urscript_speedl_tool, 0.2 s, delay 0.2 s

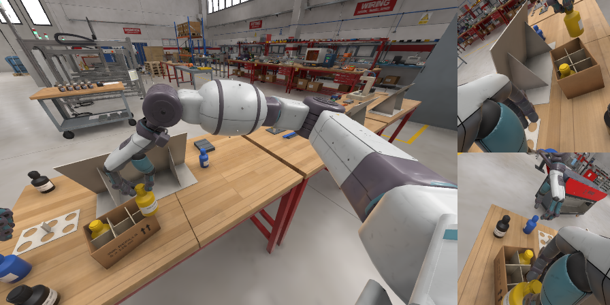R -257 332 305, 1 100 0, -97 0 -24, 20, tips 21 37 153, 30 77 155, 5 79 155. L -602 396 175, 0 100 0, -45 0 -89, 48, tips 21 -24 153, 30 -92 155, 6 -92 154. Base. Head -34 34. Camera 1410, 0 57 82, 100 0 0

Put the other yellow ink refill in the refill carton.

speedl(in_tool([-0.006, 0.050, 0.015, 0.03, 0.01, -0.06]), a=5) # right
rq_move(243) # right
set_thumb([0.000, 0.000, 0.000]) # right
set_index([0.000, 0.000, 0.000]) # right
set_middle([0.000, 0.000, 0.000]) # right
speedl(in_tool([-0.011, 0.009, 0.028, 0.00, 0.00, 0.00]), a=5) # left
rq_move(140) # left
set_thumb([0.000, 0.000, 0.000]) # left
set_index([0.000, 0.000, 0.000]) # left
set_middle([0.000, 0.000, 0.000]) # left
set_base([0.000, 0.000, 0.00])
set_head([0.00, 0.00])
